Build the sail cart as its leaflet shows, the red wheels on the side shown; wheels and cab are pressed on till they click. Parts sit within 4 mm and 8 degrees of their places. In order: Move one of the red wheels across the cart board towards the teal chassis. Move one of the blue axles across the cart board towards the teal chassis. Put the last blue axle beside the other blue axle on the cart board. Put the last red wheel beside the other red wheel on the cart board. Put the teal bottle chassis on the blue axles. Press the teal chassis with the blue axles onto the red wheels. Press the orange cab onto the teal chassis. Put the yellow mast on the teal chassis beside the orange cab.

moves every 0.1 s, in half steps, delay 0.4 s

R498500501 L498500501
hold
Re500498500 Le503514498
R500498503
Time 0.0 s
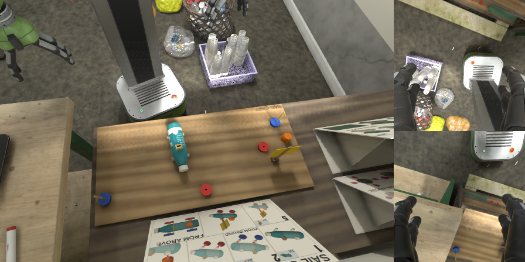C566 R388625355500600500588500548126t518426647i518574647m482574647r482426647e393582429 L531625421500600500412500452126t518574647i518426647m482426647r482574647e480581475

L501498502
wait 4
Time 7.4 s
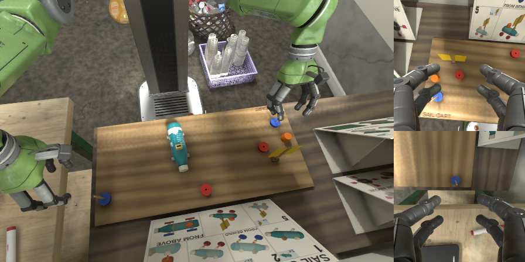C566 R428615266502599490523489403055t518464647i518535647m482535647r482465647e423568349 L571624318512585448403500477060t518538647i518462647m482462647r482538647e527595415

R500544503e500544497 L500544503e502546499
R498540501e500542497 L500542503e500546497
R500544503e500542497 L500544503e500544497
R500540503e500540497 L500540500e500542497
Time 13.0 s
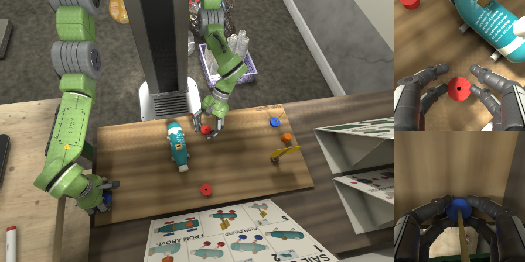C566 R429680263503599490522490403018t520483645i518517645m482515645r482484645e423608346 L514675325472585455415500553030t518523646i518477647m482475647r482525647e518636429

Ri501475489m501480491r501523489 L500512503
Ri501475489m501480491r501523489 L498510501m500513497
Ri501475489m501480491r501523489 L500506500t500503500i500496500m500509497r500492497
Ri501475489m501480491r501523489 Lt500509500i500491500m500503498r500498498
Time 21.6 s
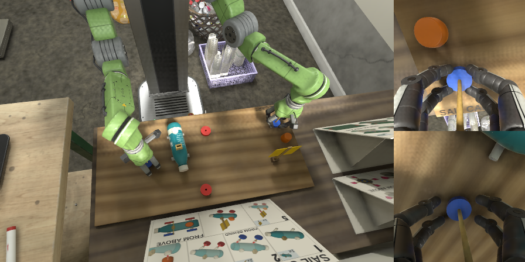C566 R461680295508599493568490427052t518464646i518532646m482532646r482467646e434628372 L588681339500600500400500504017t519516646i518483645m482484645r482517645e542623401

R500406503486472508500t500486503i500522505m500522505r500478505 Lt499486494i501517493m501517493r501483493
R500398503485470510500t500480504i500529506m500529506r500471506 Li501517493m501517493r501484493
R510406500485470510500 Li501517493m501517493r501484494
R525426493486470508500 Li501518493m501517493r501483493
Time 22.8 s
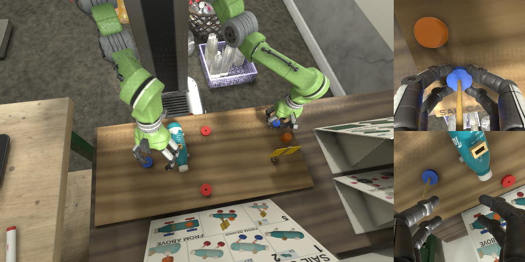C566 R481651288503594467597489478060t518462646i518538646m482538646r482462646e445622371 L588681339500600500400500504017t519516646i518483645m482484645r482517646e542623401

R586524470482468506500 Lt499488495i502514495m502514495r502487495
R568536477481472505500 Li502514495m502514495r502487495
R543542487484476502500 Li502514495m502513495r502487495
R519536495488482501500 Li502514494m502514495r502487495
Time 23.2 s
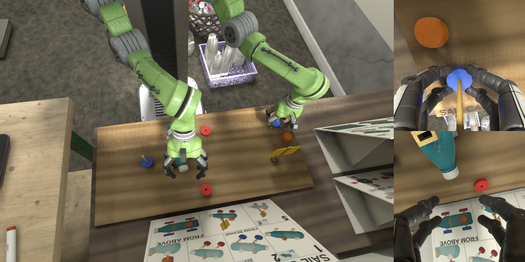C566 R503655280506590456600495503060t518462646i518538646m482538646r482462646e455617368 L588680339500600500400500504017t519516646i518483645m482484645r482517646e542623401

R504524499493490501500 Lt499487495i502515494m502515495r502486495
R498512501 Li502515494m502515495r502486495
Li502515494m502515494r502486494
Li502515494m502515494r502486494
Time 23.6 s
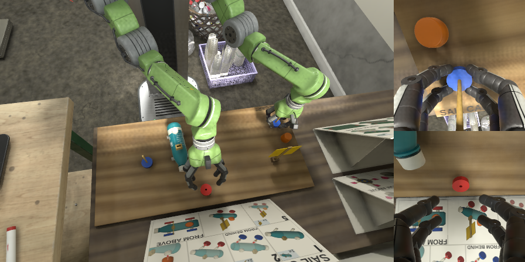C566 R513663276511585449598500521060t518462646i518538646m482538646r482462646e458617368 L588680339500600500400500504017t519516646i518483645m482484646r482517646e542623401

Li502515494m502515494r502486494
Li502515495m502514495r502486495
Li502515494m502515494r502486494
Li502515494m502515495r502486495
Li502515494m502515495r502486495
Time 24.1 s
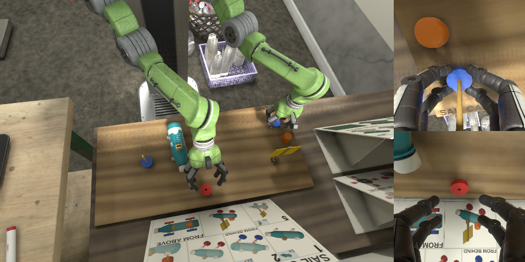C566 R513665276512584448597500523060t518462646i518538646m482538646r482462646e458618369 L588680339500600500400500504017t519516646i518483645m482484646r482517646e542623401

Lt498487495i502515494m502514495r502486495
Li502515494m502514495r502486495
Li502515495m502514495r502487495
R497500500 Li502514495m502514495r502487495
R499510496 Li502514494m502514495r502487495
R501522489503500500500t500503500i500497500m500497500r500502500 Li502514494m502514495r502487495
R504538479i500495500m500495500r500505500 Li502514494m502514495r502487495
R506546472t500512498i500482497m500482497r500518497 Li502514495m502514495r502487495
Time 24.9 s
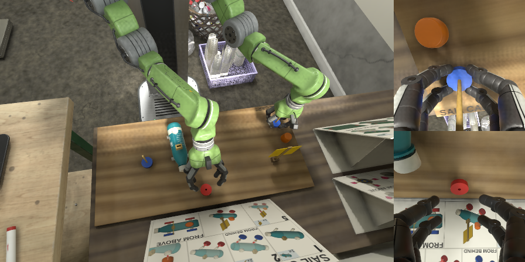C566 R513665276512584448597500523060t518462646i518538646m482538646r482462646e458618369 L588680339500600500400500504017t519516646i518483646m482484646r482517646e542623401

R504542476t500502500i500498500m500498500r500502500 Li502514495m502514495r502487495
R504532482t500498501i500503501m500503501r500497501 Li502515495m502514495r502486495
R501520489t500495501 Li502515494m502514494r502487495
R498510494 Li502515494m502514494r502487495
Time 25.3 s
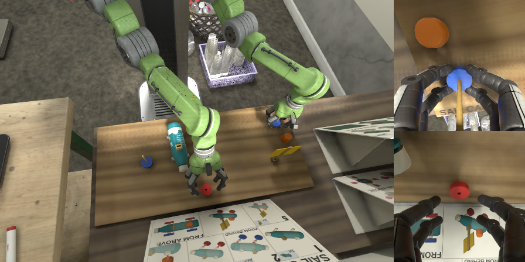C566 R515673271511585449597501523049t518467646i518532646m482532646r482468646e460613364 L588680339500600500400500504017t519516646i518483645m482484646r482517646e542623401

Re501502494 Li502514494m503514494r503487495
Li502515494m503514495r503487495
R498502501 Lt499487494i503515494m503515494r503486495
Rt500503500i500498500m500497500r500503500 Li503516494m503515494r503486495
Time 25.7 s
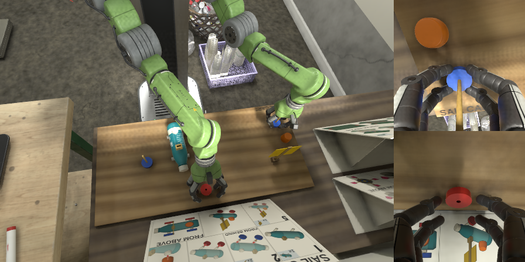C566 R516678268512585449597500523052t518466647i518534646m482534647r482466647e462608360 L588680339500600500400500504017t519516646i518483645m482483646r482517646e542623401

Rt500508500i500492500m500492500r500509500 Lt499486494i503516493m503516494r503486494
R497502502t500502500i500499500m500498500r500502500 Li503517493m503517494r503484494
Rt500511498i500482497m500483496r500516496 Lt499485493i503518492m503518493r503483493
Rt500521493i500467489m500469489r500530489 Li503518492m503518492r503483493
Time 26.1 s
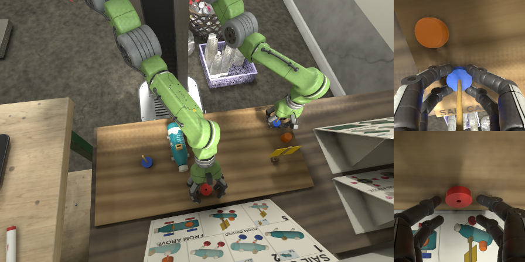C566 R516678268512585449597500523052t518466646i518534646m482534647r482466647e462609360 L588681339500600500400500504017t519516646i518483645m482483646r482517646e542624401

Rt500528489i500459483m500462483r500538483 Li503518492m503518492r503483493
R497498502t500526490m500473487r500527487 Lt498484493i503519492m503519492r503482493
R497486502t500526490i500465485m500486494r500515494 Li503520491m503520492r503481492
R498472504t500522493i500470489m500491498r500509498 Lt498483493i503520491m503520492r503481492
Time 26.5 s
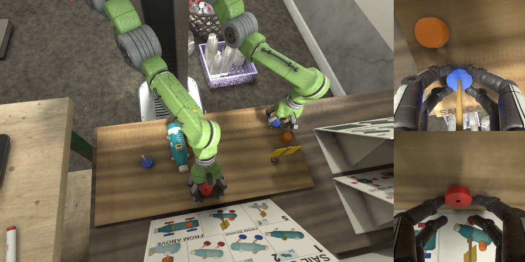C566 R516678268512585449597500523034t518475646i518524645m482517643r482483643e462609360 L588681339500600500400500504017t519516645i518483645m482484645r482517645e542624401

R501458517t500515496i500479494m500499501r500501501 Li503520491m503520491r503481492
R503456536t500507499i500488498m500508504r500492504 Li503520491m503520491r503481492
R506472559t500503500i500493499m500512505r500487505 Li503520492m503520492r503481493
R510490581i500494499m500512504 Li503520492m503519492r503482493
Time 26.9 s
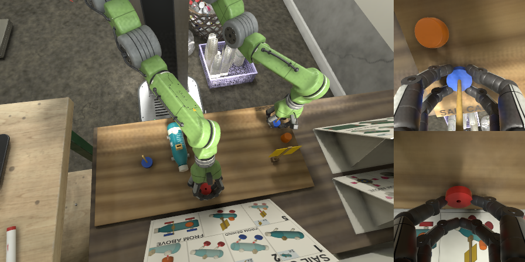C566 R515676268512585449597500523032t518477645i518525646m482506640r482495640e462610361 L588681339500600500400500504017t519516645i518483645m482484645r482517645e542624401

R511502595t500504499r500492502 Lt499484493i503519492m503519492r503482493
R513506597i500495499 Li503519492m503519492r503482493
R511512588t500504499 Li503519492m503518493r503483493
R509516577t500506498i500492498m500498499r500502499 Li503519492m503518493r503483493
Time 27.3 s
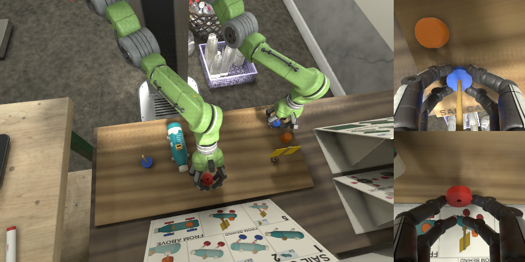C566 R517669280512585449597500523034t518475647i518525647m482516645r482484645e459620371 L588681339500600500400500503017t519516645i518483645m482484645r482516645e542624401

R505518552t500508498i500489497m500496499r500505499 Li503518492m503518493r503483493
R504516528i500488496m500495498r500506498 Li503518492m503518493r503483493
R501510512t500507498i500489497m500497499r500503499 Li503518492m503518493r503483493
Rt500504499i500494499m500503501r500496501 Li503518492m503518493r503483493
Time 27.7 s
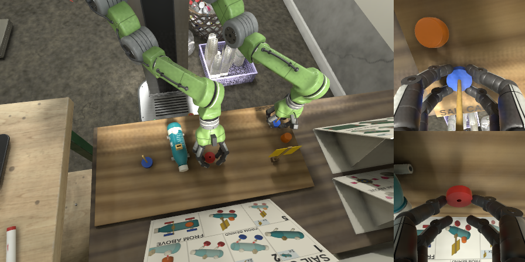C566 R519672299512585449597500523034t518475647i518525647m482519645r482481645e455628383 L588681339500600500400500504017t519516645i518483645m482484645r482516645e542624401

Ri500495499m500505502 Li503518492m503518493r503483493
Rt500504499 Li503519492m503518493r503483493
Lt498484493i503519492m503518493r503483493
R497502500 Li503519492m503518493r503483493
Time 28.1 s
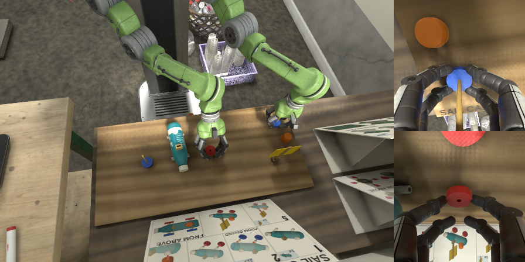C566 R520674303512585449597500523033t518475647i518525646m482515644r482486644e455630385 L588681339500600500400500504017t519516645i518483645m482484645r482516645e542624400

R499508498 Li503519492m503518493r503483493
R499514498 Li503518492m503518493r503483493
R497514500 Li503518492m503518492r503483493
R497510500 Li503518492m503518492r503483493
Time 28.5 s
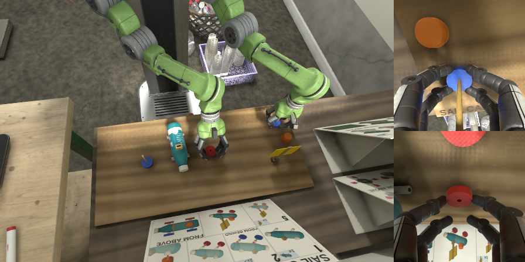C566 R520675303512585449597500523034t518475647i518525647m482519646r482481645e455630385 L588681339500600500400500504017t519516645i518483645m482484645r482516645e542624401

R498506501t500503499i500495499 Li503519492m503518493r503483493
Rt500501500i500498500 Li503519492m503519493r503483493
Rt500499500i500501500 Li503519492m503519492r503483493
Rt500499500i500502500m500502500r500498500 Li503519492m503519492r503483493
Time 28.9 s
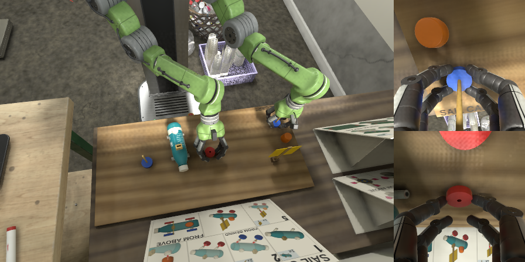C566 R520678302512585449597500523034t518475647i518525647m482519646r482481645e455630385 L588681339500600500400500503017t519516645i518483645m482484645r482516645e542624401

Rt500498500i500503500m500503500r500497500 Li503519492m503518492r503483493
Rt500498500i500504500m500504500r500496500 Li503519492m503518492r503483493
Rt500495499i500507500m500508500r500492500 Li503518492m503518493r503483493
Rt500489500i500515501m500514501r500486501 Li503519492m503518493r503483493
Rt500488500i500518500m500514501r500486501 Li503519492m503518493r503483493
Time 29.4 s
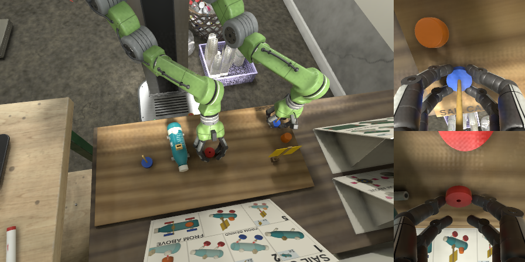C566 R520678302512585449597500523037t518473647i518526646m482521646r482479645e455630385 L588681339500600500400500503017t519516645i518483645m482484645r482516645e542624401

Rt500494500i500517500 Li503519492m503519492r503483493
Ri500514500 Li503519492m503518492r503483493
Li503519492m503518493r504483493
R500496500r500499500 Li503519492m504518493r504483493
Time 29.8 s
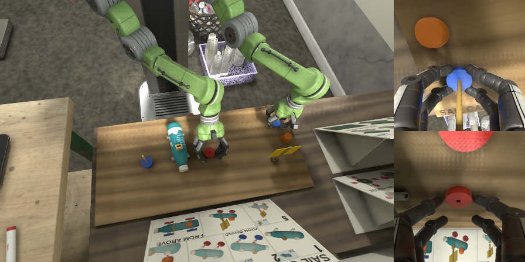C566 R520678302512585449597500523055t518463647i518534646m482533647r482467646e455630385 L588681339500600500400500503017t519516645i518483645m482484645r482516645e542624401

R498484501i500504500 Li503519492m504518493r504483493
R498466501i500498500 Li504519492m504518493r504483493
R498438501i500492500 Li504519492m504518493r504483493
R497418500i500491500 Li504518492m504518493r504483493
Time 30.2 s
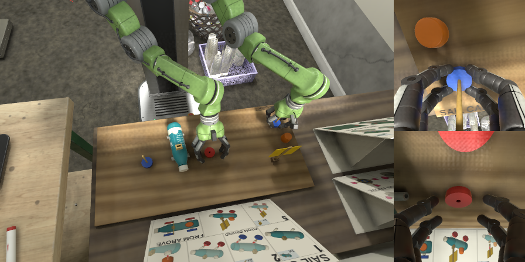C566 R520678302512585449597500523068t518461646i518546646m482537647r482463646e455630385 L588681339500600500400500503017t519516645i518483645m482484645r482516645e542624401

R490414503502502499500 Li504518492m504518493r504483493
R476422509503506498500 Li504518492m504518493r504483493
R451446516505514496500 Li504519492m504518493r504483493
R427472524508520494500 Li504519492m504518493r504483493
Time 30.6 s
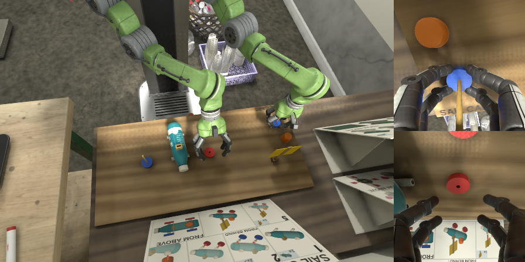C566 R520666302512585449597500523064t518462646i518541646m482537647r482463646e456628385 L588681339500600500400500503017t519516645i518483645m482484645r482516645e542624401

R412492531509524493500 Li504519492m504518493r504483493
R403502535511526491500 Li504519492m504518493r504483493
R400506535511528491500 Li504519492m504518493r504483493
R400506535511528491500 Li504518492m504518493r504483493
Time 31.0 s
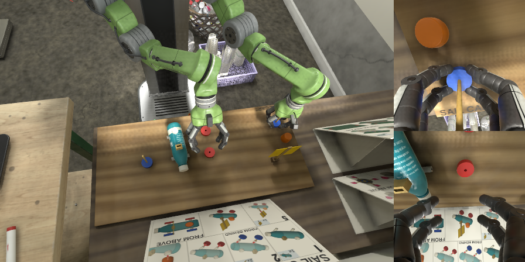C566 R510654306511586451599495514061t518462646i518538646m482538647r482463646e451629386 L588681339500600500400500503017t519516645i518483645m482484645r482516645e542624400

R400506535514528492500 Li504518492m504518493r504483493
R400504535514528492500e450506534 Li504518492m504518493r504483493e500502500
R400506535511528491500e472502519 Li504518492m504518493r504483493e500492500
R400506535511528491500 Li504519492m504518493r504483493
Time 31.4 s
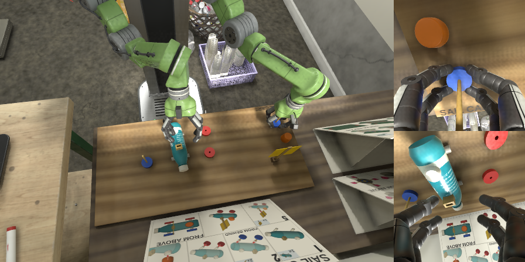C566 R489655313509589456599487494061t518462646i518538646m482538647r482463646e439634393 L588681339500600500400500503017t519516645i518483645m482484645r482516645e542624400

R405506534511526491500 Li504519492m504518493r504483493
R414504530511524494500 Li504518492m504518493r504483493
R436504522508518497500 Li504518492m504518492r504483493
R460504514506512498500 Li504518492m504518492r504483493
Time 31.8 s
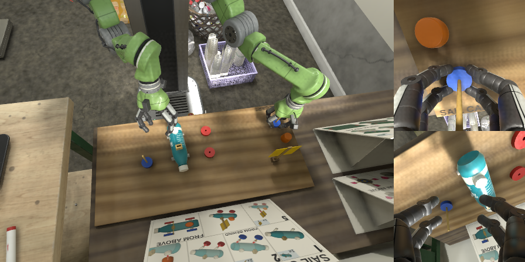C566 R468656321507592462594481473061t518462646i518538646m482538647r482463646e429637401 L588681339500600500400500503017t519516645i518483645m482484645r482516645e542622400

R481502508 Li504518492m504518492r504483493
Li504519492m504519493r504483493
Li504519492m504519493r504483493
Li504519492m504519492r504483493
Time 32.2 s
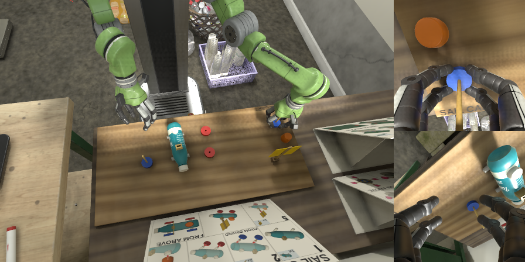C566 R454656326507594466589479460061t518462646i518538646m482538647r482463646e424638407 L588681339500600500400500503017t519516645i518483645m482484645r482516645e542622400

R498500501 L500500503i504519492m504519492r504483493
R491502505 L500490503500504500500i504519492m504519492r504483493
R479504512 L498472504500512500500i504518492m504518492r504483493
R459510522 L497446502500522500500i504518492m504518492r504483493
R440516534 L494430502500530500500i504518492m504518492r504483493
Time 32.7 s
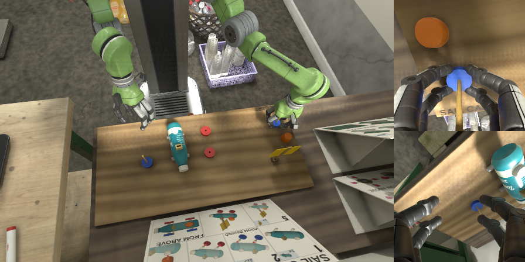C566 R453657326506594467589480459061t518462646i518538646m482538647r482463646e424638407 L588681339500600500400500503017t519516645i518483645m482484645r482516645e542622400

R428518541 L482432499500534500500i504518492m504518492r504483493
R421520542 L463446496501536502500i504519492m504519492r504483493
R419522543 L443464492503538500500i504519492m504519492r504483493
R421522542 L425480488503538500500i504519492m504519492r504483493
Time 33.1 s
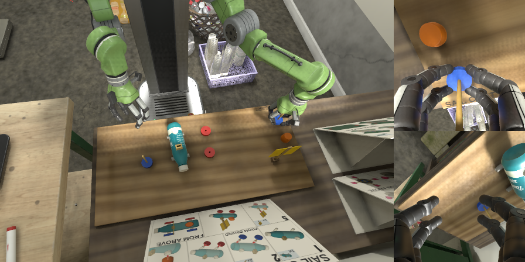C566 R445659330506594467589480459061t518462646i518538646m482538647r482463646e421639414 L588671339500600500402500519017t519516645i518483645m482483645r482516645e542619400

R427520540 L416488487501536502500i504519492m504519492r504483493
R434518536 L413492487500536503500i504519492m504519492r504483493
R454514526 L413494487500538503500i504519492m504519492r504483493e469508506
R472508517 L416492487501538502500i504519492m504519492r504483493e471508502
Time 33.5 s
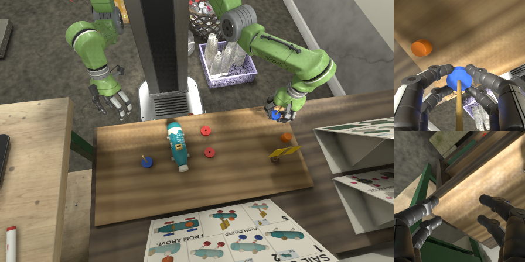C566 R428663339507594467589479459061t518462646i518538646m482538647r482463646e419639429 L576662338501600501411500545017t519516645i518483645m482483645r482516645e537617401

R488502507 L416492487500536500500i504519492m504519492r504483493
Re503482510 L413492487501536502500i504518492m504519492r504483493
Re500484510 L415492488501536502500i504518492m504519492r504483493e474486503
R500500503e502488509 L416490487500536503500i504518492m504519492r504483493e476490501
